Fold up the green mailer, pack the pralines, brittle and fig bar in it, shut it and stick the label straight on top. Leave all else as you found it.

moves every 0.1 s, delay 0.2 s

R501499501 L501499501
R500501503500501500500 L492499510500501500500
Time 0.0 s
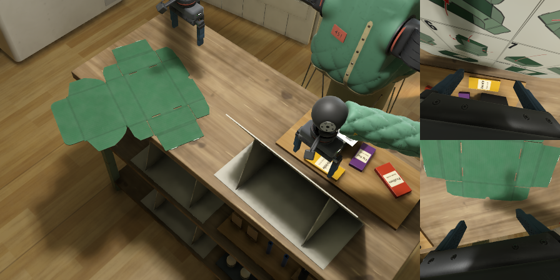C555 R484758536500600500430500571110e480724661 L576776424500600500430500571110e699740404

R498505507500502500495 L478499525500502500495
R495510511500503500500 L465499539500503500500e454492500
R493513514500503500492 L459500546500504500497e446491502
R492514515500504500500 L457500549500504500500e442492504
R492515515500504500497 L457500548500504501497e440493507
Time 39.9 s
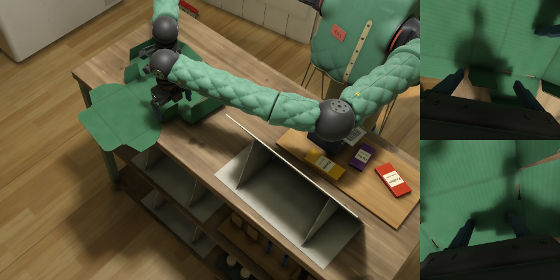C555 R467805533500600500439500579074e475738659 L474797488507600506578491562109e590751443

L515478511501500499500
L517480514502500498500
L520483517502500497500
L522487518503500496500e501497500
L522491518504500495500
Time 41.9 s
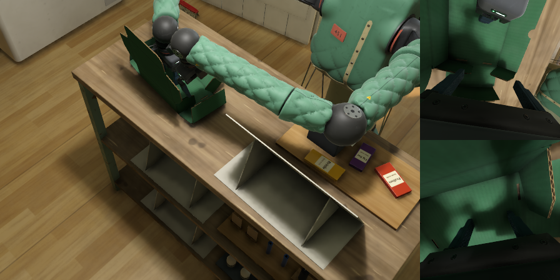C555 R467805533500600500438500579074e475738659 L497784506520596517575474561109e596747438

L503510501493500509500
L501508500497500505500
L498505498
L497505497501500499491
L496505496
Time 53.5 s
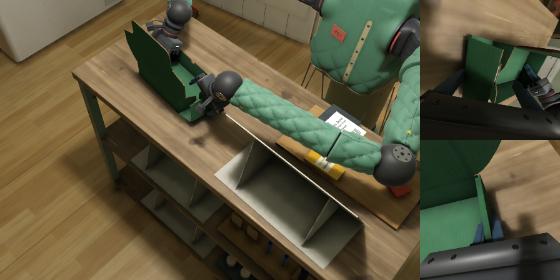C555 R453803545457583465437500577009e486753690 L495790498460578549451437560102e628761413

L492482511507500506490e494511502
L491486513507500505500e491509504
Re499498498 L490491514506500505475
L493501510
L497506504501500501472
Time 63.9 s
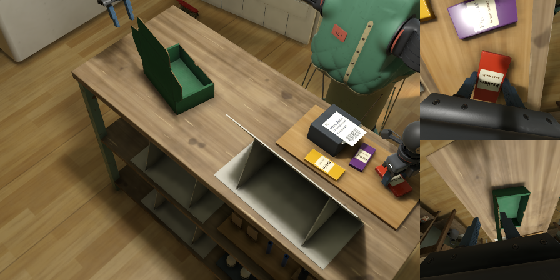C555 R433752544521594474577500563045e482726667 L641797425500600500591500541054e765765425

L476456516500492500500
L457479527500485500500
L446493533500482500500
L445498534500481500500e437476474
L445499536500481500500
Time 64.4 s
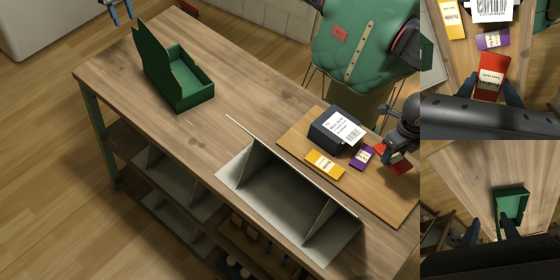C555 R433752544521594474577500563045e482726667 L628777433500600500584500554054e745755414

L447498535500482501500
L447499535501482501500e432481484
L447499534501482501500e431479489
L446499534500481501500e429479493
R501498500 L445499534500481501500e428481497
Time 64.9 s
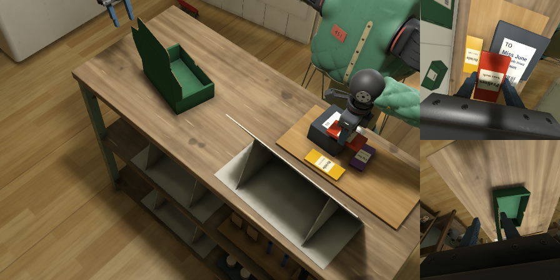C555 R433752544521594474577500563045e482726667 L598777451501600500560499580054e710742405

L445499534500481501500e428482501
L445498534500481501500e428483505
L446498534500481501500e430485508
L446499534500481501500e431486512
L447499533500482501500e434488516
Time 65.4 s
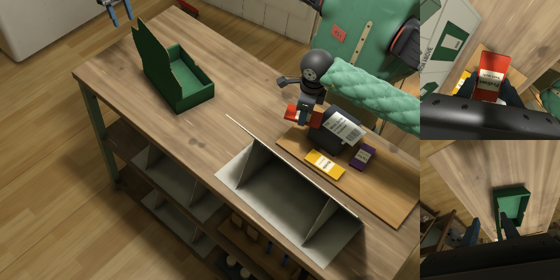C555 R433752544521594474577500563045e482726667 L568776470501600500528500596054e672731406

L447499532500482501500e436489519
L445498533500482501500e435489523
L447498533500482501500e439491525
L446499534500481501500e438493529
L446498533500481502500e441494531
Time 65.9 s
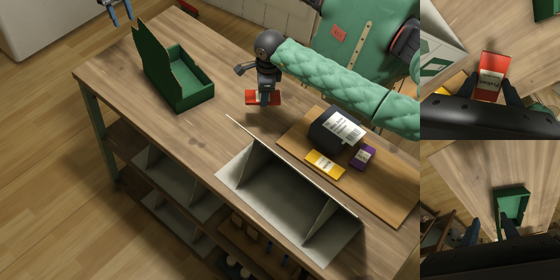C555 R433752544521594474577500563045e482726667 L538777488501600500494500600054e639722418

L446498533500482501500e442495534
L446498532500482501500e444497537
L446499533500481501500e445499540
L445498533500481502500e446500543
L445498533500482502500e448502545
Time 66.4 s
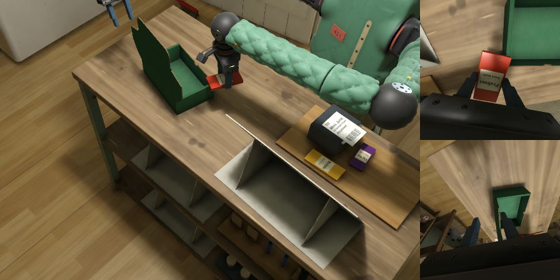C555 R433752544521594474577500563045e482726667 L509777507501600500460501592054e610718437

L446500532500483501500e450506547
L447502532500489501500e450511550
L448504531e452516550
L457503525e459517544
L468502519e469516535
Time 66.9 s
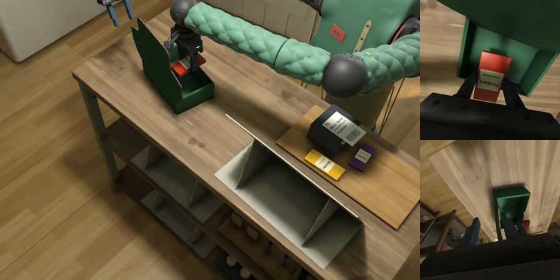C555 R433752544521594474577500563045e482726667 L479778525501600500437501578054e585719462

L482500510e479512524
L494499503
hold
L501498499
hold
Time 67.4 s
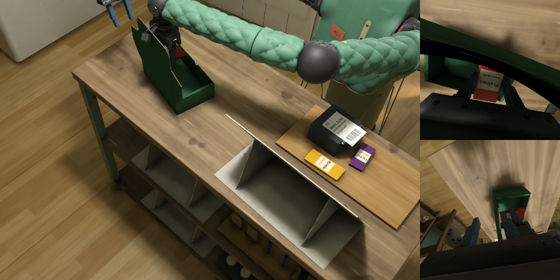C555 R433752544521594474577500563045e482725667 L466779533500600500437500578054e578721471

hold
hold
hold
L503498499
hold
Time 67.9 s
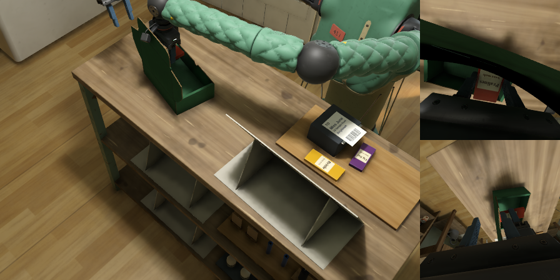C555 R433752544521594473577500563045e482725667 L466779533500600500437500578054e578721471

L502498499
hold
hold
hold
L508511500500506500500
L513524500500510500500
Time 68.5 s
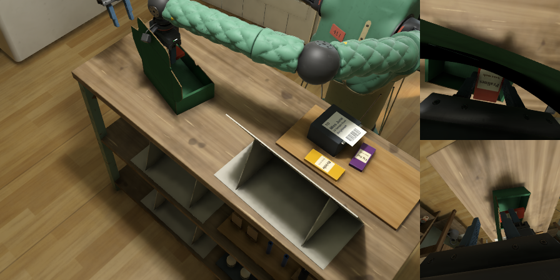C555 R433752544521594474577500563045e482725667 L467779532500600500437500578054e578721470

L509533499500507500500
L504534499e492522499
L502533501e491520502
L501527501e491519503
L502519500
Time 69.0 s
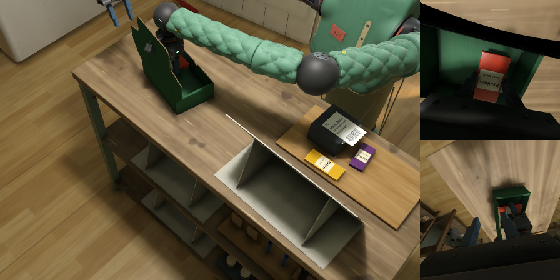C555 R433752544521594474577500563045e482725667 L470795532500600500445500583054e578729466

L502512499
L501506500
L501502500500501500513
hold
hold
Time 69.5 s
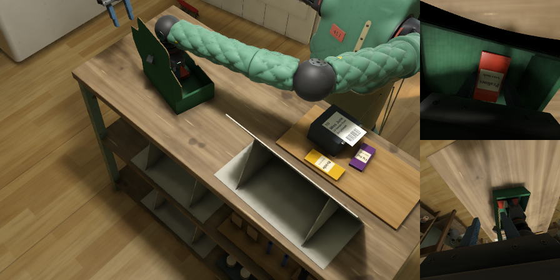C555 R433752544521594474577500563045e482725667 L470804532500600500445500584054e577733465

hold
L502495500
L502478500
L502458500e500486508
L503444498e502478510
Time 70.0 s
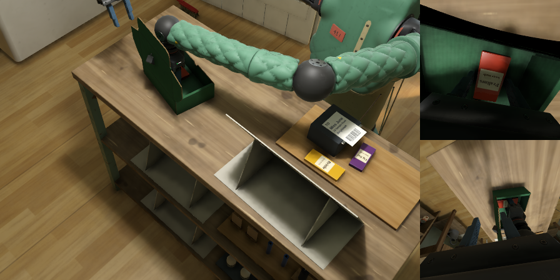C555 R433752544521594474577500563045e482725667 L470802532500600500446500584067e577732465

L509440495e506478505
L525456482e517484486
L541476469e529490467
L550489460500504500500e536497457
L553495460500509500500e538502456
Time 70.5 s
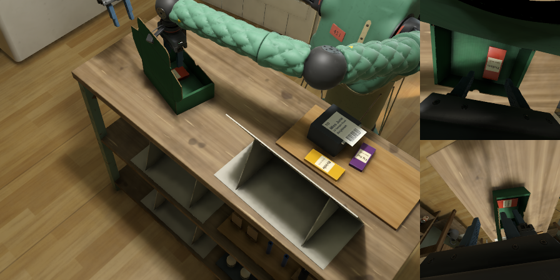C555 R433752544521594473577500563045e482725667 L477778527500600500446500584067e588719458

L553499461500513499500e538507457
L551500462500515499500e538510460
L552501461500516499500e542511460
L552502461500517499500e543513463
L553501460500517499500e546514464
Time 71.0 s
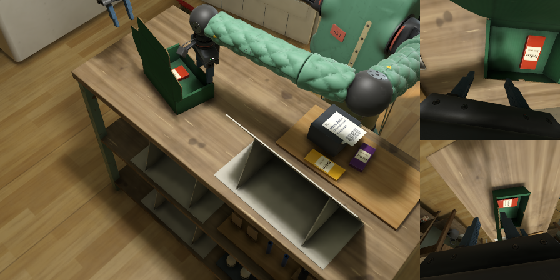C555 R433752544521594473577500563045e482726667 L504776506499600500464500593067e613719434

L552501461500517499500e546516467
L554501460500517499500e550515469
L554502460500517499500e551516472
L552502461500517499500e551517475
L551502462500517500500e553518477
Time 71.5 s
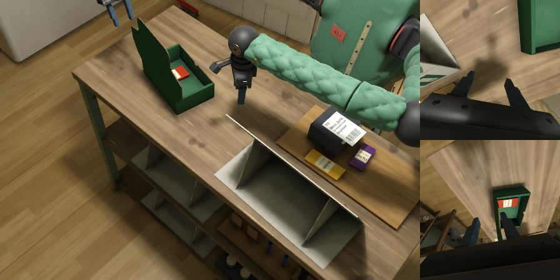C555 R433752544521594473577500563045e482726667 L532777484499600500495500600067e642725416

L553501461500517500500e556519479
L554501460500517499500e556519483
L552501461500517499500e555519487
L552501461500517499500e556520490
L551501462500516499500e556520493
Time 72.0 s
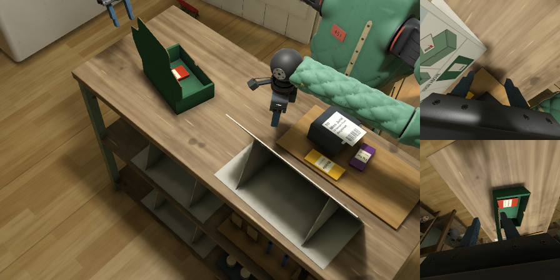C555 R433752544521594473577500563045e482726667 L559778463499600500526500596067e675733405

L551501461500516500500e557521496
L552501461500517500500e557519500
L550500462500516499500
L543500468499513499500
L532500476499510500500
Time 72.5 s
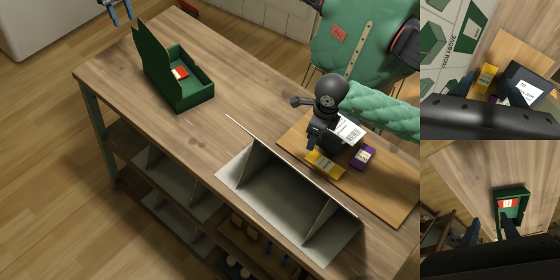C555 R433752544521594473577500563045e482726667 L586779442499600500555500583067e709743404

L519500486500506500500
L509499494500503500500
hold
L501499500
hold
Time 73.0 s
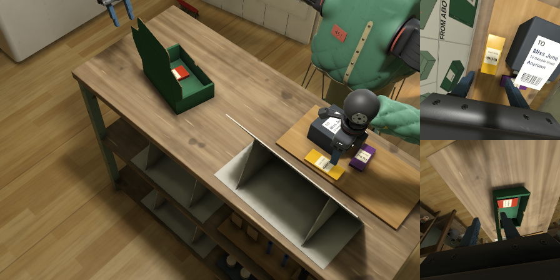C555 R433752544521594474577500563045e482726667 L598779433499600500566500575067e719748406

hold
hold
hold
L501499501
hold
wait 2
